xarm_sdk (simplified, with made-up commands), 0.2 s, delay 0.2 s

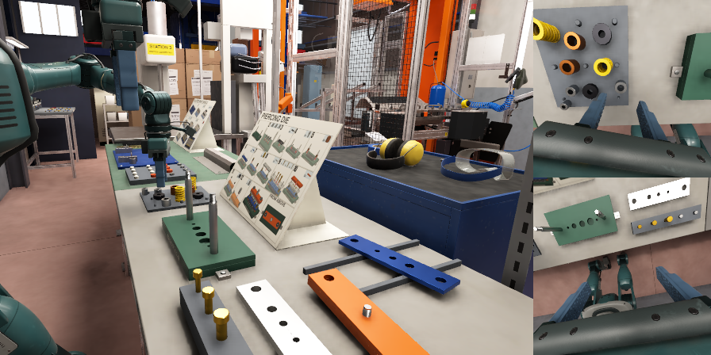R 304 -174 317, 0 0 -100, 0 -100 0, 110. L 407 228 85, 0 0 -100, -26 -97 0, 52. Base. Camera 265 -719 337, 43 87 -25, 90 -44 1
right.set_servo_cartesian([304.1, -173.6, 317.1, -179.9, 0.0, 0.0])
right.set_gripper_position(850)
left.set_servo_cartesian([407.3, 228.1, 85.2, -180.0, -0.1, -14.8])
left.set_gripper_position(400)
base.move(0.0, 0.0, 0.0)

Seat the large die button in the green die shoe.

right.set_servo_cartesian([304.2, -173.7, 317.1, -179.9, 0.0, 0.0])
left.set_servo_cartesian([407.6, 228.7, 63.3, -180.0, -0.1, -14.8])
left.set_gripper_position(312)
base.move(-0.2, 0.0, 0.0)
